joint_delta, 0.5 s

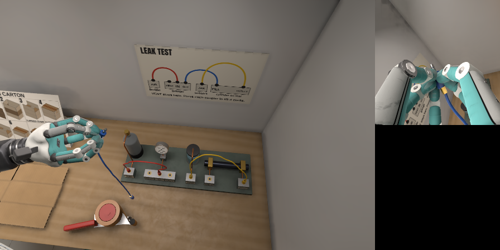R joints -21 -13 140 -99 76 -52, 497 -89 608, 60 -80 -2, -1 2 -100, 14, tips 0 -13 142, 9 -3 140, 13 10 143, -13 10 143, -9 -3 140. Torso joints 788. Base. Camera 337 -389 1069, 49 19 -85, 37 -93 0

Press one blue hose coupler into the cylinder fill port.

R507546525487503571486t500502499i497502498m490496495r510495495l503501499 B500500500
